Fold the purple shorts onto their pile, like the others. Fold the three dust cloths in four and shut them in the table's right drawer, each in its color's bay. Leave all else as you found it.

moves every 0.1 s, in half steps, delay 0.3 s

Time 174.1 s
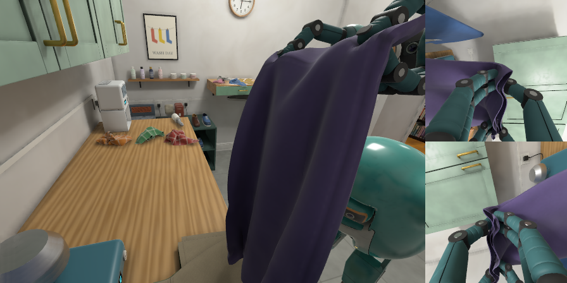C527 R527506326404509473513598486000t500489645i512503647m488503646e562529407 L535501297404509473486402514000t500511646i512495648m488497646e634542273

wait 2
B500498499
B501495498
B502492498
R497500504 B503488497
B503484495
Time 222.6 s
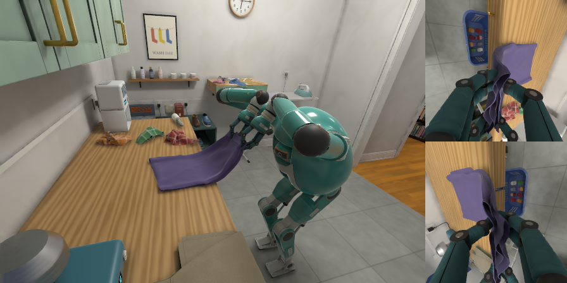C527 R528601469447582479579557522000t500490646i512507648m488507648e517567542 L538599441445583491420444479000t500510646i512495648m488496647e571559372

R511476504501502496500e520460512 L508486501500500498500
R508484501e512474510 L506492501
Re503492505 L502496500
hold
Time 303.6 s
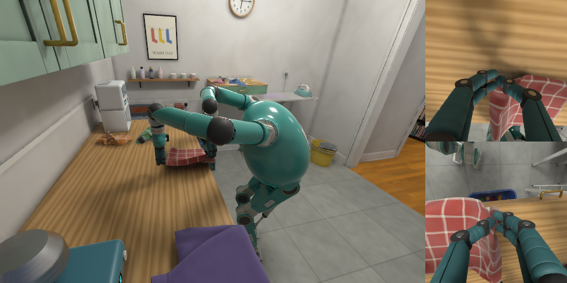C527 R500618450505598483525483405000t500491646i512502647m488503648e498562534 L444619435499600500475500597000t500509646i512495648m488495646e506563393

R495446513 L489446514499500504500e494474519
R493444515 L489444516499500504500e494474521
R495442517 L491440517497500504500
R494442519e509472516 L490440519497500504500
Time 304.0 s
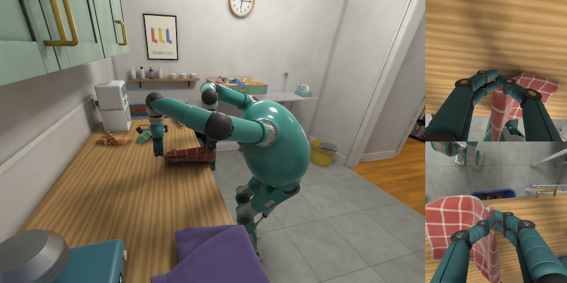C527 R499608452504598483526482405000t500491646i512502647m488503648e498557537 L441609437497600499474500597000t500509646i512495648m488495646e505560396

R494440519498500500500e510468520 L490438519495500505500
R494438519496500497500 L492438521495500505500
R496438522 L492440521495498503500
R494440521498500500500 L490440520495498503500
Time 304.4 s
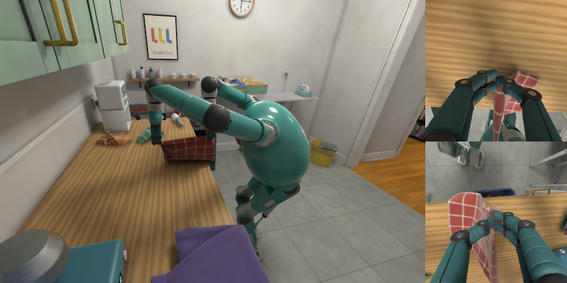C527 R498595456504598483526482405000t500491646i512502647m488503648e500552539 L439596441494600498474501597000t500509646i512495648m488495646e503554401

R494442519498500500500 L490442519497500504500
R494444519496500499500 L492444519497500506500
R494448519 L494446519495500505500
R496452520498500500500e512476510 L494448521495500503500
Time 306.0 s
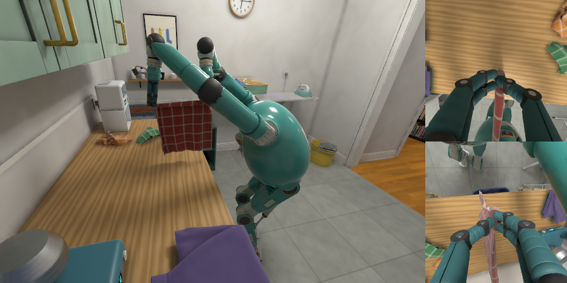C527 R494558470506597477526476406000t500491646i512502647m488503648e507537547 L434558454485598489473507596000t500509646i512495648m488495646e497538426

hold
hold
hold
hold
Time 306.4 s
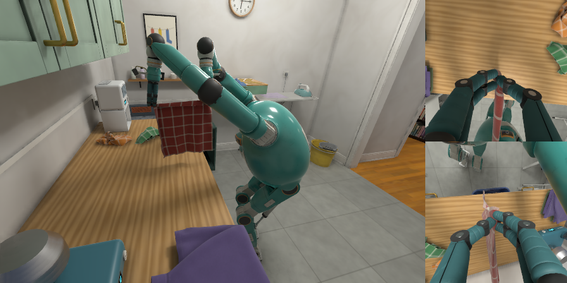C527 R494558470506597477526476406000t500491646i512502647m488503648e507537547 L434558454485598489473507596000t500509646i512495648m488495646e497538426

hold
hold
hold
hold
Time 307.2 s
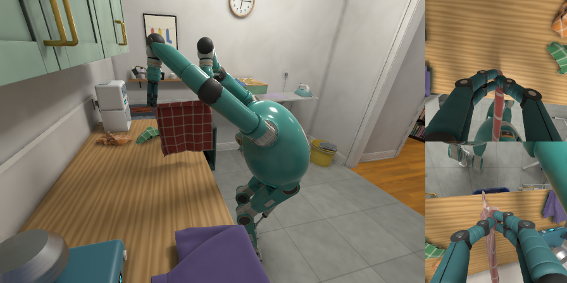C527 R494558470506597477526476406000t500491646i512502647m488503648e507537547 L434558454485598489473507596000t500509646i512495648m488496646e497538426

hold
hold
hold
hold
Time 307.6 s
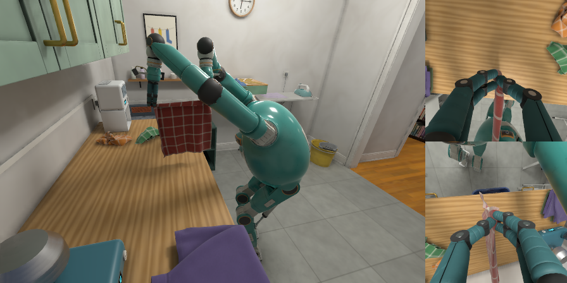C527 R494558470506597477526476406000t500491646i512502647m488503648e507537547 L434558454485598489473507596000t500509646i512495648m488496646e497538426

hold
hold
hold
hold
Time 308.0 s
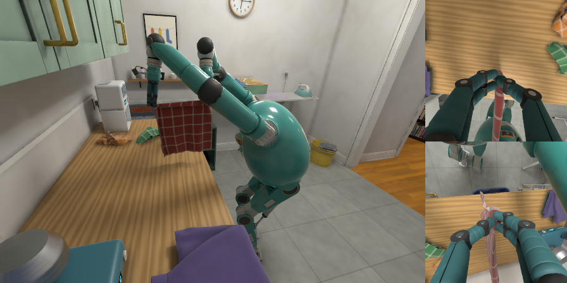C527 R494558470506597477526476406000t500491646i512502647m488503648e507537547 L434558454485598489473507596000t500509646i512495648m488496646e497538426

hold
hold
hold
hold
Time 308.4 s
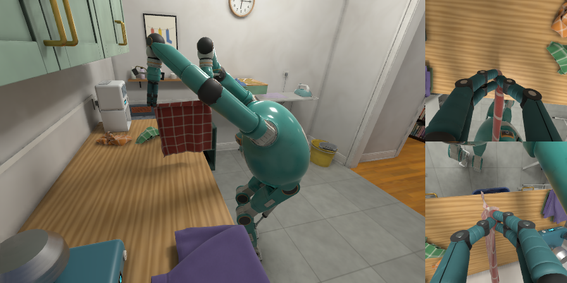C527 R494558470506597477526476406000t500491646i512502647m488503648e507537547 L434558454485598489473507596000t500509646i512495648m488496646e497538426

hold
hold
hold
hold
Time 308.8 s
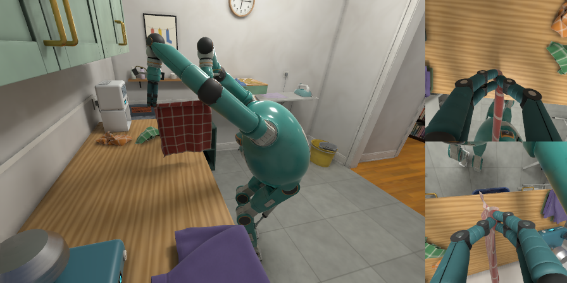C527 R494558470506597477526476406000t500491646i512502647m488503648e507537547 L434558454485598489473507596000t500509646i512495648m488496646e497538426

hold
hold
hold
hold
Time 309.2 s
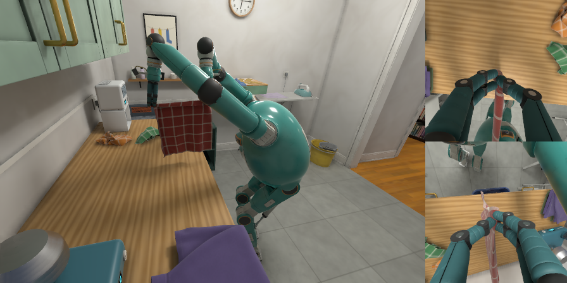C527 R494558470506597477526476406000t500491646i512502647m488503648e507537547 L434558454485598489473507596000t500509646i512495648m488496646e497538426

hold
hold
hold
hold
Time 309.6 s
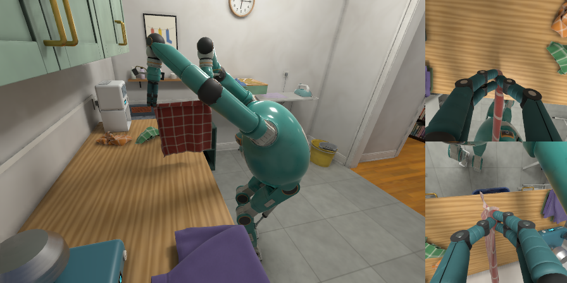C527 R494558470506597477526476406000t500491646i512502647m488503648e507537547 L434558454485598489473507596000t500509646i512495648m488496646e497538426

hold
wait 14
R496500489498500500500 L496500487500500502500
R492502476494500501500 L495502473499500504500
R492504466491500504500 L495504464499500504500
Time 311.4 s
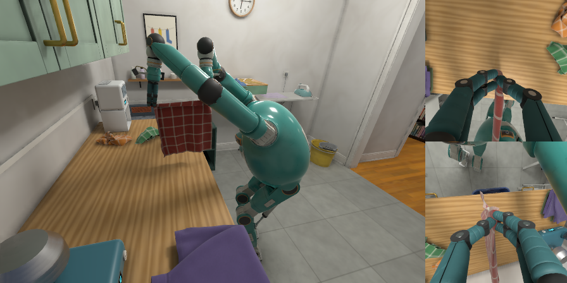C527 R494558470506597477526476406000t500491646i512502647m488503648e507537547 L434558454485598489473507596000t500509646i512495648m488496646e497538426

R493506464491500504500 L493504464499500504500
R493508464489500504500 L493506464499500506500
R491512464489500504500e501506494 L493508462497500507500
R491514464487500506500 L493510462497500507500e516504470
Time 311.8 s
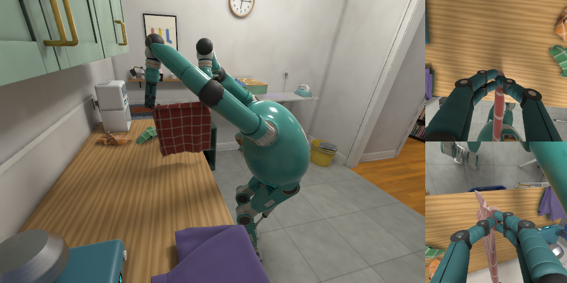C527 R492559464504596472526472408000t500491646i512502647m488503648e507538544 L433558448483598488473507596000t500509646i512495648m488496646e498539423

R491516464487500506500 L493512462499500506500
R492520466487500506500 L495514462501500506500
R493524464489500506500 L493520464501500504500
R493532464493500503500 L493530462506502501500
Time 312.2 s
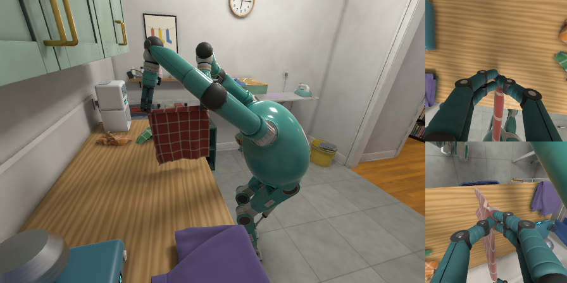C527 R490561456501593464527465410000t500491646i512502647m488503648e507540542 L432560440478597487473507596000t500509646i512495648m488496646e501541417

R493542464 L493540464508502500500
R493546472 L495546475509502498500
R496550487504500501500 L495550493507502497500
R492546511508502500500 L493548515505500497500
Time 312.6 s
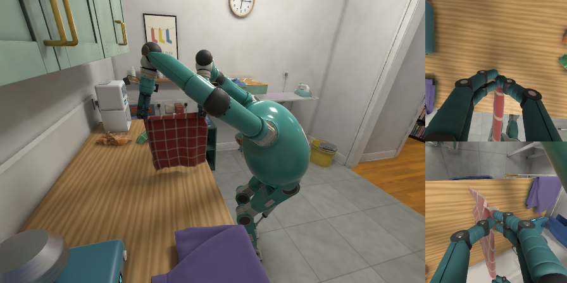C527 R489567448498591458529460413000t500491646i512502647m488503647e505543540 L430566432476596490473504596000t500509646i512495648m488496646e503544410

R489544528513502496500e491508517 L492546533503500496500
R489542539513502496500e486506518 L488542541501500496500
R490540541515502499500e485510524 L488542542501500496500
R490542541514502501500e485510524 L490542541503500494500
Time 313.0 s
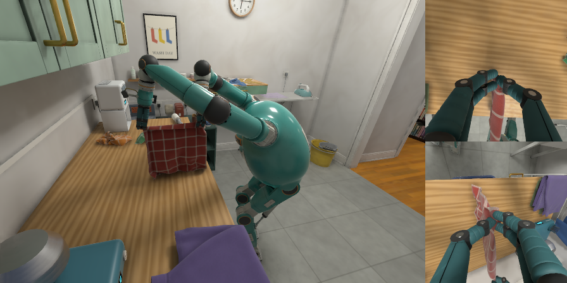C527 R487578447499593462528464411000t500491646i512502647m488503647e503548538 L429576432478597494474500597000t500509646i512495648m488496646e503549405

R489540539512500502500 L491540537503500494500
R489538537512500502500 L491540537501500496500
R491536537514502503500 L489538537501500496500
R491536537511502504500 L489536537503500496500e484504519
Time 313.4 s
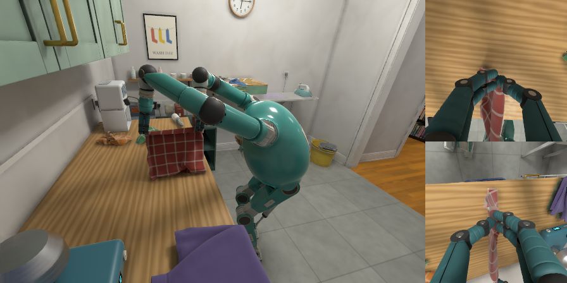C527 R485587456499596472527473407000t500491646i512502647m488503647e500550543 L426586441481598495474500597000t500509646i512495648m488496646e499551408

R489534535511500504500 L491534535503500496500
R492532533512500502500 L492530533501500496500
R492530531510500500500 L490530531501500496500
R490528531511502498500 L490528529501500496500
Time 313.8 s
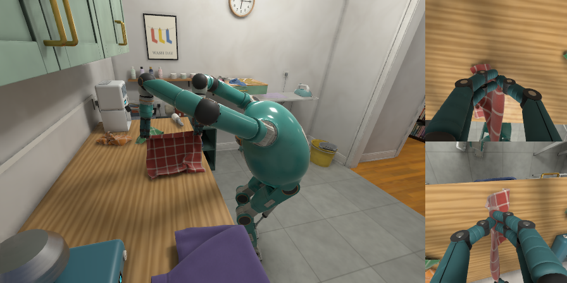C527 R482596465496598480526482405000t500491646i512502647m488503647e497552548 L424594449484599496474500597000t500509646i512495648m488496646e495553412

R493526527511502498500 L493526527
R496524524511500498500e499502508 L493524525502500498500
R494522523511500498500 L494522523502500498500
R494520519508500500500 L494520521500500498500
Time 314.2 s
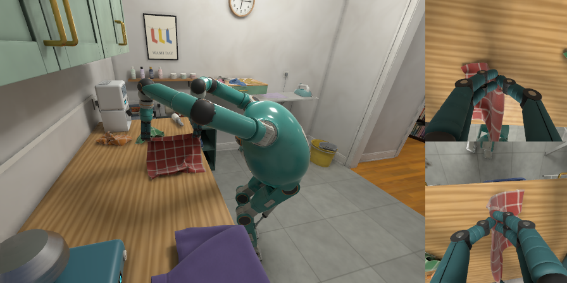C527 R481602472496599488526490404000t500491646i512502647m488503648e495554551 L422601456488599496474500597000t500509646i512495648m488496646e491555416

R495518517506500499500 L494518519500500498500
R498510510 L496510511500500498500
L499502504
R500500500
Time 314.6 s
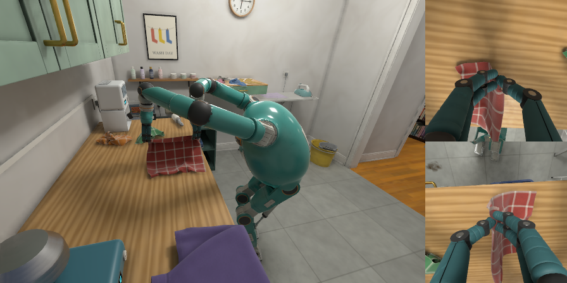C527 R480607476497600495526496403000t500491646i512502647m488503648e494555552 L421605461489599497474500597000t500509646i512495648m488496646e489557420

hold
hold
hold
L500500500
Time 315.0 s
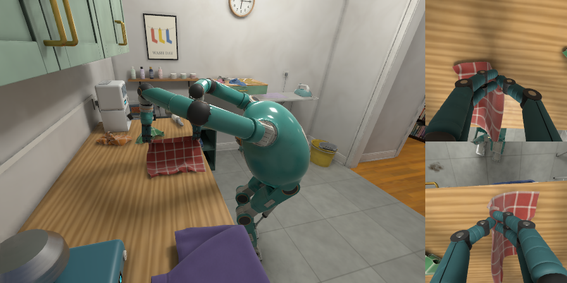C527 R479608477497600496526497403000t500491646i512502647m488503648e494556553 L421606462490599497474500597000t500509646i512495648m488496646e488557421

R500498498 L500498498
R501490494498500500500 L501492494
R505482487496500499500 L505482487500500502500
R506476481494500499500 L506474481499500504500
R506470477492500500500 L506468477499500504500
R510464471488500500500 L508462471499500504500
R510458467486500499500 L509456465499500504500
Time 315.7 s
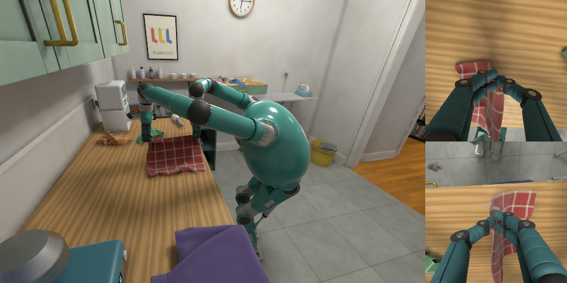C527 R480606476498600494526495403000t500491646i512502647m488503648e494555552 L421604460489599497474500597000t500509646i512495648m488496646e488557420

R511454463486498499500 L509452461497500506500
R510452459486498499500e515480476 L510448459497500506500
R513450456486500499500 L513448456499500506500
R515448454484500499500 L513448452499500506500
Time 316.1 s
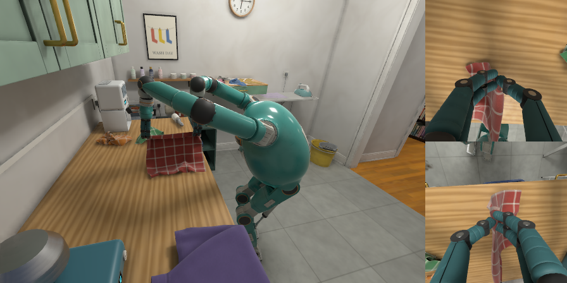C527 R481598470498599486526487404000t500491646i512502647m488503648e496553550 L423596454486599497474500597000t500509646i512495648m488496646e492554416

R513448454484498499500 L514448450497500506500
R513450454484498499500 L513446452495500505500e525478486
R513452452482498501500 L515448452495500503500
R513454454482498501500 L515452454493498503500
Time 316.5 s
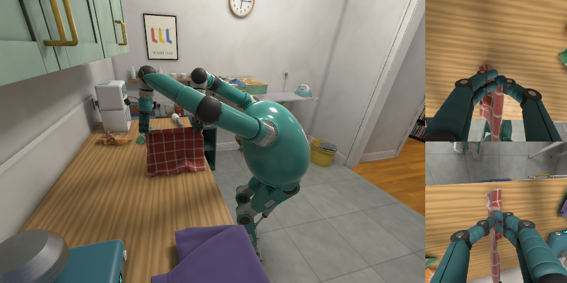C527 R484585458499596474526475407000t500491646i512502647m488503647e500549543 L426583443481598495474500597000t500509646i512495648m488496646e498550410

R510458457484498501500 L513456456493498503500
R510462459486498499500 L510460459494498501500
R509468465488500500500 L509464465496498501500
R510474469490500500500 L508470469496500501500
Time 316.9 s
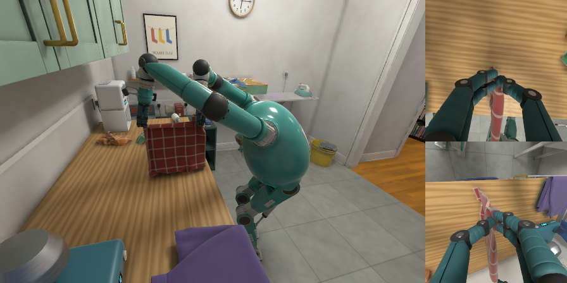C527 R487576449499593463528465411000t500491646i512502647m488502647e503548539 L428573433478597492474502596000t500509646i512495648m488496646e502547408

R507478475490498500500 L507476475496500501500
R506484481492498500500 L506482481
R502490490 L504492491
hold
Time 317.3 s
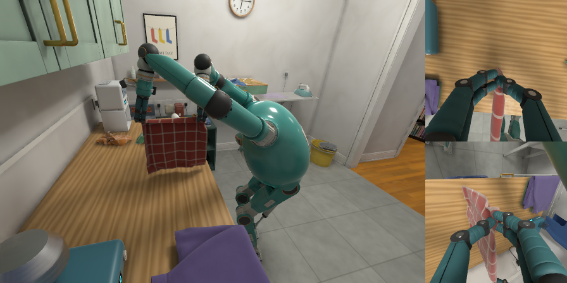C527 R489568440500589454529456415000t500491646i512502647m488502647e507546533 L431564424477597488473506596000t500509646i512495648m488496646e505544407

hold
hold
hold
hold
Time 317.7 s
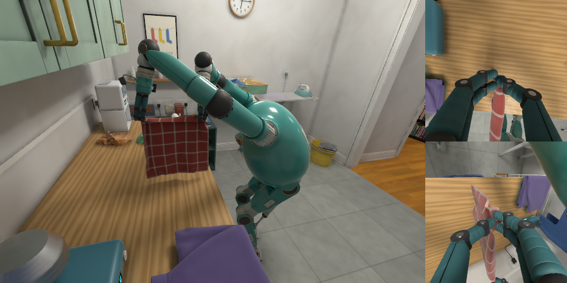C527 R490566438500587452529454416000t500491646i512502647m488502647e507546532 L431563423477596487473506596000t500509646i512495648m488496646e505544407

hold
hold
hold
hold
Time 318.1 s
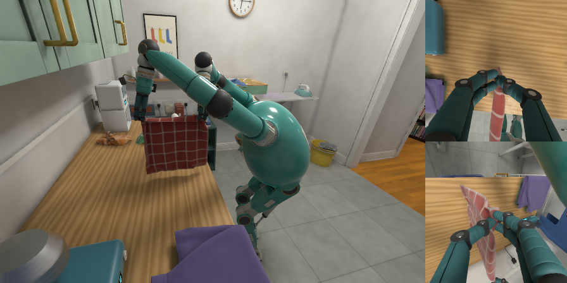C527 R490566438500587452529454416000t500491646i512502647m488502647e507546532 L431563423477596487473506596000t500509646i512495648m488496646e505544407

hold
hold
hold
hold
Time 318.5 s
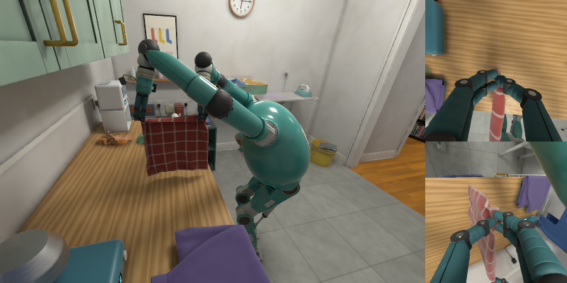C527 R490566438500587452529454416000t500491646i512502647m488502647e507546532 L431563423477596487473506596000t500509646i512495648m488496646e505544407

hold
hold
hold
hold
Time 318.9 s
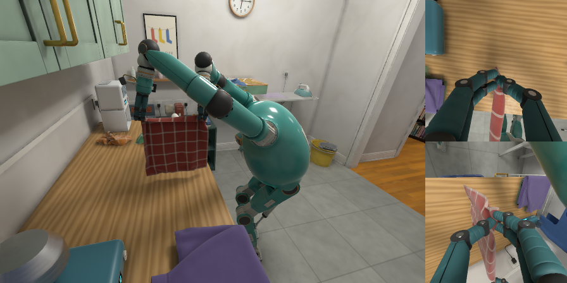C527 R490566438500587452529454416000t500491646i512502647m488502647e507546532 L431563423477596487473506596000t500509646i512495648m488496646e505544407

hold
R499506504e499494508 L497506504502500500500
R498514510502502500500 L496514509504500501500
R495518513504502501500 L495518513504502501500
